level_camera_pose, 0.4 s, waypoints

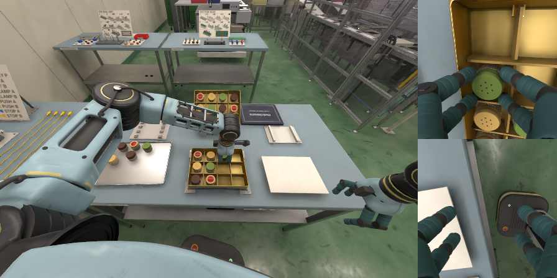R 424 455 114, 0 100 0, -17 0 -98, 70, tips 19 -43 131, 19 43 131, -19 43 131, -19 -43 131. L 66 535 355, 0 98 17, -2 17 -98, 25, tips 19 22 131, 19 -20 130, -19 -20 130, -19 22 131. Base. Head 15 50. Camera 1428, 0 77 64, 100 0 0
R606614279500600500483500402070t500500500i500500500m500500500r500500500 L516634339500598517498517402025t500500500i500500500m500500500r500500500 B500500500 E500500

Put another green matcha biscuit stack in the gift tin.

R606614279500600500483500402069t500500499 L516632339500598517498517402031t500499500i500495501m500494501r500501500
